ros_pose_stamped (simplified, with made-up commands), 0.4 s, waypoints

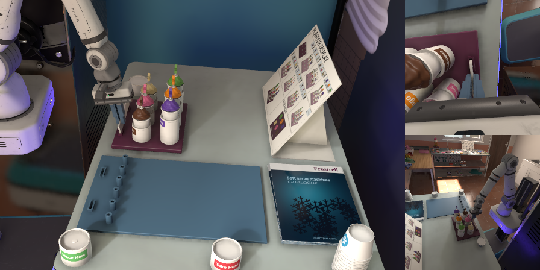R 409 -49 47, 18 3 -98, -97 14 -18, 4. Camera 495 -1275 853, 11 81 -57, 99 -10 6
pose: {position: {x: 0.4091, y: -0.0494, z: 0.0472}, orientation: {x: -0.653, y: 0.751, z: -0.050, w: 0.078}}
gripper: {position: 0.0037}

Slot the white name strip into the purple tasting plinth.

pose: {position: {x: 0.4102, y: -0.0511, z: 0.0451}, orientation: {x: -0.651, y: 0.756, z: -0.053, w: 0.050}}
gripper: {position: 0.0000}
